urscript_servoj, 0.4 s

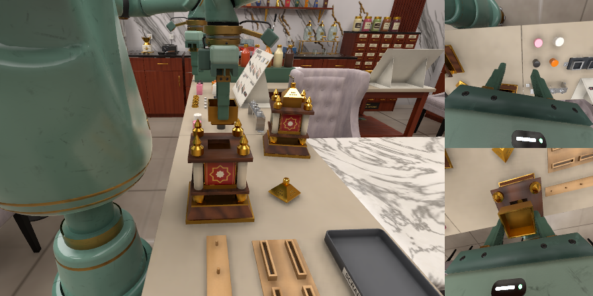R joints 92 25 -97 129 -127 103 92, 291 -60 236, 0 0 -100, -33 -94 0, 57. L joints 73 73 -72 123 122 -113 51, 364 332 250, 0 0 -100, 57 82 0, 54. Torso joints 450. Base. Camera 104 -507 386, 35 82 -44, 92 -38 2
servoj([1.6017, 0.4291, -1.6877, 2.2467, -2.2246, 1.7907, 1.5986]) # right
rq_move(122) # right
servoj([1.2748, 1.2666, -1.2522, 2.1420, 2.1279, -1.9723, 0.8937]) # left
rq_move(131) # left
set_torso([0.450])
set_base([0.000, 0.000, 0.0000])

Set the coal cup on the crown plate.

servoj([1.5307, 0.4191, -1.7531, 2.2408, -2.3116, 1.7440, 1.6371]) # right
rq_move(137) # right
servoj([1.2743, 1.2675, -1.2519, 2.1427, 2.1273, -1.9713, 0.8929]) # left
set_base([0.000, 0.000, -0.0002])
